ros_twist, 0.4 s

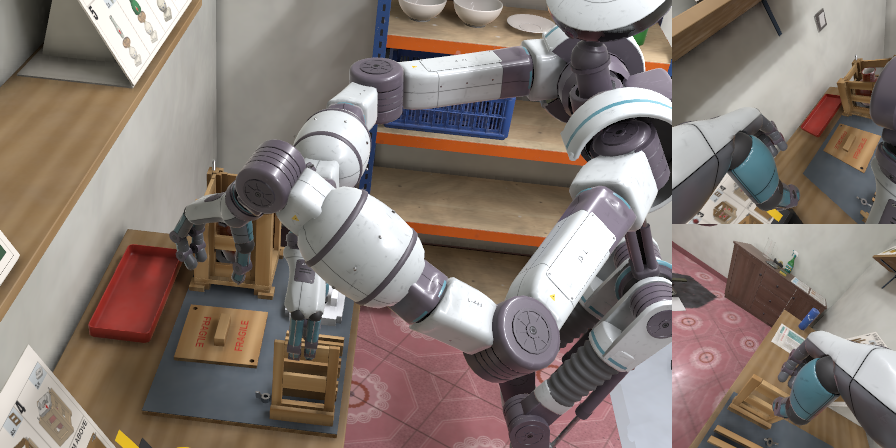R 622 458 207, 0 -1 -100, 7 100 -1, 27, tips 22 34 153, 30 82 154, 6 81 155. L 777 473 375, 0 0 -100, -87 50 0, 63, tips 22 -16 153, 30 -99 154, 6 -100 155. Base. Camera 603 1638 1259, -1 -83 -56, -100 -4 7

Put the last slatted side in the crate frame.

right_twist: {linear: {x: 0.002, y: 0.000, z: -0.030}, angular: {x: 0.00, y: 0.00, z: 0.00}}
right_gripper: {position: 0.024}
right_thumb: {thumb_x: -0.001, thumb_y: 0.007, thumb_z: -0.002}
right_index: {index_x: 0.000, index_y: -0.004, index_z: -0.001}
right_middle: {middle_x: 0.000, middle_y: 0.000, middle_z: 0.000}
left_twist: {linear: {x: 0.000, y: 0.000, z: 0.000}, angular: {x: 0.00, y: 0.00, z: 0.00}}
left_gripper: {position: 0.063}
left_thumb: {thumb_x: 0.000, thumb_y: 0.000, thumb_z: 0.000}
left_index: {index_x: 0.000, index_y: 0.000, index_z: 0.000}
left_middle: {middle_x: 0.000, middle_y: 0.000, middle_z: 0.000}
cmd_vel: {linear: {x: 0.000, y: 0.000}, angular: {z: 0.000}}
